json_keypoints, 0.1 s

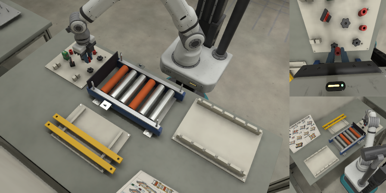R 441 -381 909, 0 0 -100, -100 -5 0, 19. Base. Camera 911 269 1722, -46 -29 -84, -56 83 2
{"arm": {"points": [440.1, -380.2, 1028.9, 459.9, -379.7, 909.0, 421.4, -381.8, 908.8]}, "base": [0.0, 0.0, 0.000]}

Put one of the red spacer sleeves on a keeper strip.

{"arm": {"points": [404.1, -334.2, 1067.1, 418.7, -333.4, 947.1, 389.4, -335.0, 947.1]}, "base": [0.1, 0.0, 0.000]}
